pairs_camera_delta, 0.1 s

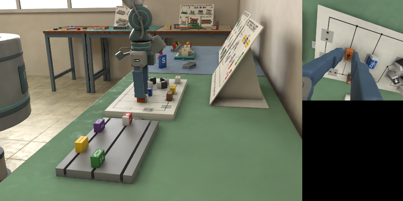R -29 -27 1041, 2 94 33, 21 -33 92, 26. Base. Camera 356, -2 -95 -32

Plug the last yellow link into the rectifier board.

position x=-1 y=-20 z=-9 rotation rx=+0.0 ry=-0.2 rz=-0.1 | base forward=+0 left=+0 turn_left=+0.0
